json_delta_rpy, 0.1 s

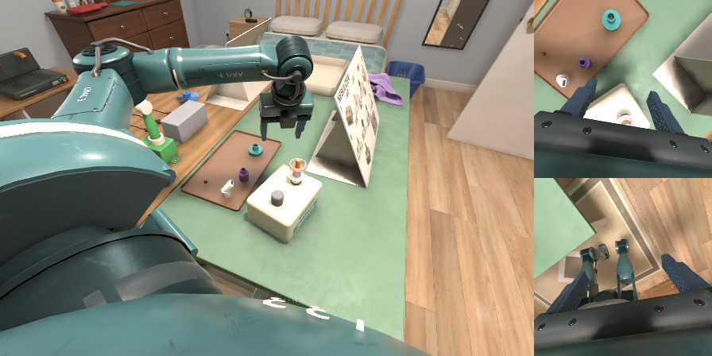R 303 -179 317, 0 0 -100, 0 -100 0, 110. L 475 379 184, 18 25 -95, 78 -63 -1, 77. Base. Head 44 45. Camera 88 56 535, 51 49 -71, 69 -72 0

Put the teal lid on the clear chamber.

{"left": {"position": {"x": 6.9, "y": 20.7, "z": -5.6}, "rotation": {"roll": -1.0, "pitch": 0.7, "yaw": 0.0}, "grip": 0.78}}
